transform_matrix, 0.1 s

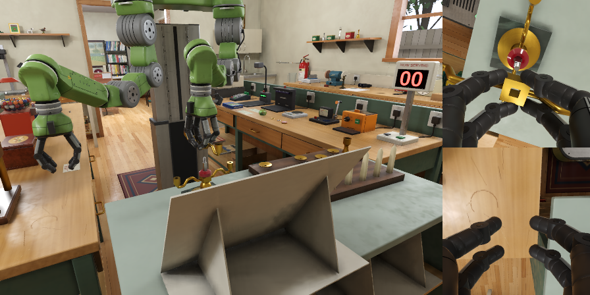R 372 -509 1030, 0 0 -100, 0 100 0, 29, tips 18 -23 147, 18 22 147, -18 22 147, -18 -22 147. L 487 -124 1059, -4 -2 -100, 93 35 -4, 12, tips 19 11 144, 18 -17 146, -18 -5 141, -18 13 144. Base. Camera 1216 -419 1321, -84 42 -33, 45 89 -2
right matrix: -1.000 0.000 -0.002 0.372 0.000 1.000 0.001 -0.509 0.002 0.001 -1.000 1.030; gripper: 0.029; thumb: 0.018 -0.023 0.147; index: 0.018 0.022 0.147; middle: -0.018 0.022 0.147; ring: -0.018 -0.022 0.147
left matrix: -0.355 0.934 -0.038 0.487 0.935 0.355 -0.019 -0.124 -0.005 -0.043 -0.999 1.059; gripper: 0.012; thumb: 0.019 0.011 0.144; index: 0.018 -0.017 0.146; middle: -0.018 -0.005 0.141; ring: -0.018 0.013 0.144
base: 0.000 0.000 0.000

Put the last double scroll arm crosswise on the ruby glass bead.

right matrix: -1.000 0.000 -0.003 0.372 0.000 1.000 0.000 -0.509 0.003 0.000 -1.000 1.030; gripper: 0.030; thumb: 0.018 -0.023 0.146; index: 0.018 0.023 0.147; middle: -0.018 0.023 0.147; ring: -0.018 -0.023 0.147
left matrix: -0.363 0.930 -0.049 0.484 0.932 0.363 -0.019 -0.118 0.000 -0.052 -0.999 1.048; gripper: 0.000; thumb: 0.018 0.008 0.142; index: 0.018 -0.003 0.140; middle: -0.018 -0.003 0.140; ring: -0.018 0.002 0.140
